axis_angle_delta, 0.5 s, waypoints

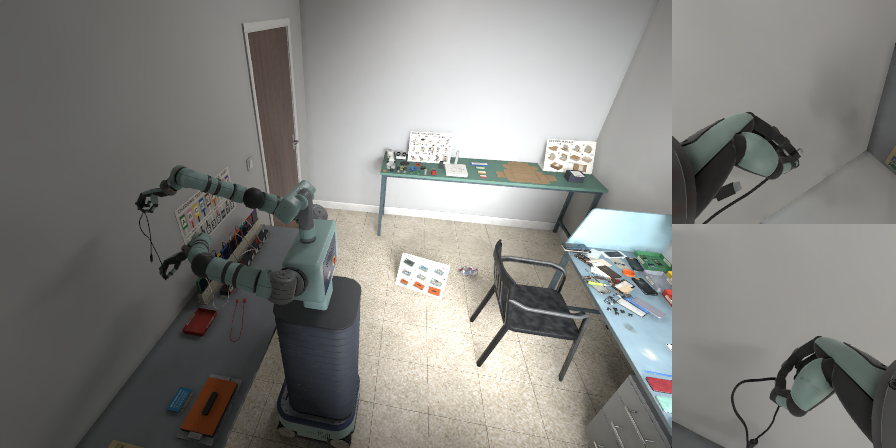R 597 152 1498, 18 63 -75, 98 -6 18, 0, tips 15 32 90, 17 42 91, 5 37 54. L 586 173 1200, -9 95 -31, -100 -9 0, 1, tips 13 -32 104, 18 -47 105, 3 -44 105. Base. Camera -336 1043 2147, 18 -81 -55, -98 -20 -1

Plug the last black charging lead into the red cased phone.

right position: -0.1 -0.1 0.0; gripper: 0.0; thumb: 0.1 0.4 -0.2; index: 0.0 -0.4 -0.2; middle: 0.0 0.0 0.0
left position: 0.0 0.0 0.0; gripper: 0.0; thumb: 0.0 -1.7 -0.7; index: -0.1 1.0 -0.4; middle: 0.1 0.9 -0.5
base: -0.8 -15.7 0.1
